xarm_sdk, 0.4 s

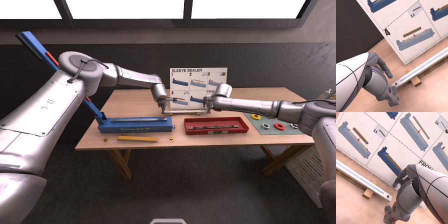R 773 -275 37, 0 0 -100, 100 3 0, 34, tips 13 15 126, 16 84 125, 7 47 80, -11 43 71. L 764 31 37, 0 0 -100, -100 -3 0, 13, tips 16 -30 121, 18 -71 123, 7 -47 80, -11 -43 71. Base. Head 0 40. Camera 142 -2 548, 76 0 -65, 0 -100 0
right.set_servo_cartesian([773.1, -274.5, 37.3, -179.9, -0.1, 91.5])
right.set_gripper_position(279)
right.move_thumb(13.5, 15.2, 126.4)
right.move_index(16.4, 83.8, 125.4)
right.move_middle(6.5, 46.9, 80.2)
right.move_ring(-11.0, 43.3, 71.3)
left.set_servo_cartesian([764.2, 30.9, 37.2, -179.9, 0.1, -88.5])
left.set_gripper_position(103)
left.move_thumb(16.4, -30.2, 121.5)
left.move_index(17.9, -71.2, 122.8)
left.move_middle(7.0, -46.7, 80.0)
left.move_ring(-10.8, -43.5, 71.2)
base.move(0.0, 0.0, 0.0)
head.move(0.0, 40.0)

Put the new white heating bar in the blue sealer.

right.set_servo_cartesian([773.8, -275.0, 25.3, -179.9, -0.1, 91.5])
right.set_gripper_position(154)
right.move_thumb(15.8, 25.6, 122.1)
right.move_index(17.4, 74.4, 123.2)
right.move_middle(6.4, 47.4, 80.6)
right.move_ring(-11.0, 44.0, 70.9)
left.set_servo_cartesian([764.2, 31.5, 24.9, -179.9, 0.1, -88.5])
left.set_gripper_position(132)
left.move_thumb(16.2, -28.3, 121.8)
left.move_index(17.8, -73.7, 123.3)
left.move_middle(7.0, -46.4, 79.9)
left.move_ring(-10.8, -43.5, 71.9)
